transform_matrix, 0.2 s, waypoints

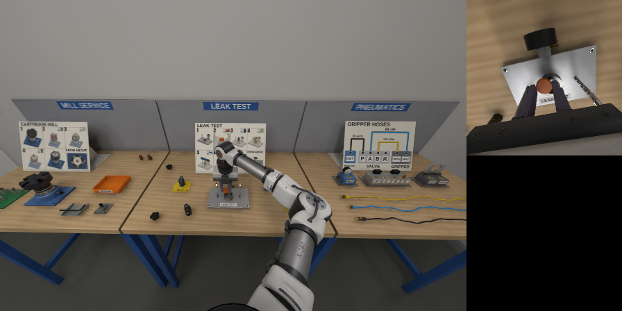R 794 36 52, 1 1 -100, -2 -100 -1, 29. Base. Head 0 34. Camera 258 0 618, 82 0 -57, 0 -100 0
matrix: 1.000 -0.015 0.008 0.794 -0.015 -1.000 0.011 0.036 0.008 -0.011 -1.000 0.052; gripper: 0.029
base: 0.000 0.000 0.000
head: 0.000 0.602

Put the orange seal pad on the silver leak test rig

matrix: 1.000 -0.016 0.008 0.786 -0.016 -1.000 0.011 0.026 0.008 -0.011 -1.000 0.050; gripper: 0.000
